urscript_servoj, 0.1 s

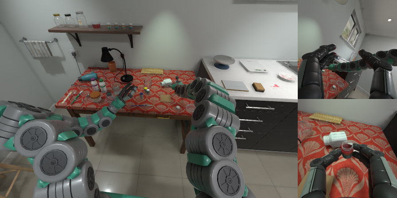R joints -31 20 23 18 -17 -6 68, 951 -110 96, 90 12 -43, 21 -96 17, 21, tips 0 -20 145, 12 18 146, -12 19 147. L joints 23 17 29 35 -114 -27 106, 598 161 304, 61 -61 50, -79 -49 37, 55, tips 0 37 145, 12 -36 147, -12 -36 147. Camera 33 9 738, 74 8 -67, 11 -99 0
servoj([-0.5477, 0.3407, 0.4056, 0.3110, -0.3032, -0.1107, 1.1853]) # right
rq_move(212) # right
set_thumb([0.000, -0.020, 0.145]) # right
set_index([0.012, 0.018, 0.146]) # right
set_middle([-0.012, 0.019, 0.147]) # right
servoj([0.3960, 0.3012, 0.5082, 0.6063, -1.9831, -0.4696, 1.8548]) # left
rq_move(143) # left
set_thumb([0.000, 0.037, 0.145]) # left
set_index([0.012, -0.036, 0.147]) # left
set_middle([-0.012, -0.036, 0.147]) # left

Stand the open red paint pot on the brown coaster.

servoj([-0.5597, 0.3156, 0.4310, 0.3453, -0.2295, -0.1198, 1.1122]) # right
rq_move(242) # right
set_thumb([0.000, -0.003, 0.139]) # right
set_index([0.012, 0.005, 0.142]) # right
set_middle([-0.012, 0.005, 0.142]) # right
servoj([0.3962, 0.3012, 0.5086, 0.6063, -1.9823, -0.4694, 1.8548]) # left
set_thumb([0.000, 0.038, 0.145]) # left
set_index([0.012, -0.035, 0.147]) # left
